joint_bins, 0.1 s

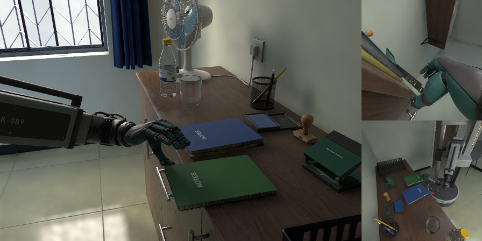R joints 5 62 22 -97 -96 112, 478 -263 32, -16 -87 -47, 3 -48 88, 59, tips 15 10 122, 21 85 123, 4 82 123, -12 84 120, -28 89 104. Torso joints 566. Camera -78 -599 404, 79 46 -41, 50 -87 -1

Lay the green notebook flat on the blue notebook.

130 117 127 113 124 141 130 128 129 128 128 129 128 128 129 128 128 130 128 128 125 129 128
